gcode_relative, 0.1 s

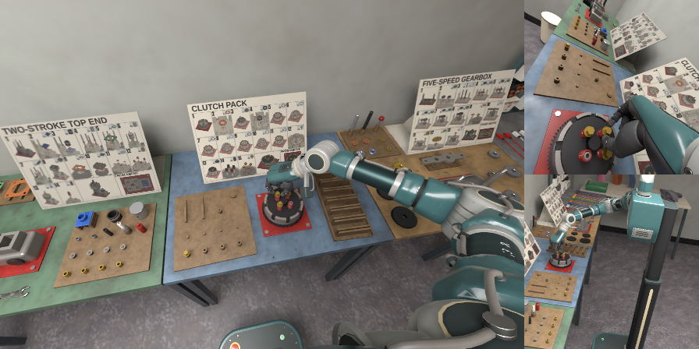R 503 -144 905, 1 -1 -100, 47 88 -1, 9, tips 15 30 124, 15 64 125, 7 44 70, -10 41 62, -21 39 59. Base. Head -11 53. Camera 126 -19 1527, 59 -11 -80, -19 -98 0

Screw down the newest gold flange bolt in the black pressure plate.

G91 G1 X-0.6 Y-0.3 Z0.1 A-0.1 B0.1 C10.4 S9.0
M100 (middle) 0.0 -0.1 1.4
